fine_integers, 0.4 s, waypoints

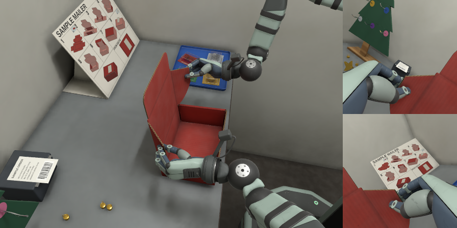R 595 -151 943, 75 63 -22, 64 -77 1, 0, tips 14 34 104, 18 44 105, 5 43 105, -10 42 102. L 603 149 944, 71 -66 -22, -68 -73 0, 0, tips 14 -34 104, 17 -44 106, 5 -43 105, -10 -42 102. Base. Camera 507 538 1504, 13 -67 -73, -98 -21 2
59477,-15086,94329,-20391,-7481,-16312,0,1430,3423,10360,1780,4414,10490,544,4302,10536,-1033,4238,10212,60324,14879,94437,20028,-7867,15993,0,1356,-3398,10412,1746,-4390,10576,467,-4313,10454,-1036,-4216,10224,0,0,0

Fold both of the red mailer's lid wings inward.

58542,-13264,94072,-21391,-6062,-17014,0,1613,5841,9105,1681,3013,9789,436,3257,9893,-956,3924,10086,59455,13096,94201,21052,-6543,16765,0,1496,-6022,9090,1607,-2618,9728,436,-3477,10023,-972,-3838,10055,-31,-18,1
